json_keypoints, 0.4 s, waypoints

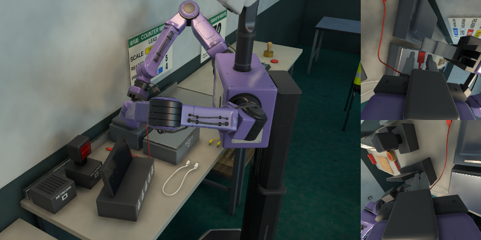R 483 -122 219, 33 53 -78, -37 -69 -63, 3. L 451 -100 216, -3 -79 -61, -22 -59 78, 32. Base. Camera 323 1187 992, -3 -85 -52, -100 3 1
{"right": {"points": [443.7, -186.1, 312.7, 487.7, -113.9, 226.7, 479.1, -130.1, 212.0]}, "left": {"points": [455.0, -5.2, 289.3, 445.4, -115.4, 236.2, 457.0, -84.8, 195.9]}, "base": [0.0, 0.0, 0.000]}

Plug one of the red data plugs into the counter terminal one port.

{"right": {"points": [443.6, -185.2, 312.9, 486.9, -114.3, 225.8, 479.6, -128.1, 213.2]}, "left": {"points": [454.4, -4.7, 288.6, 448.5, -105.7, 223.5, 453.0, -94.0, 207.9]}}
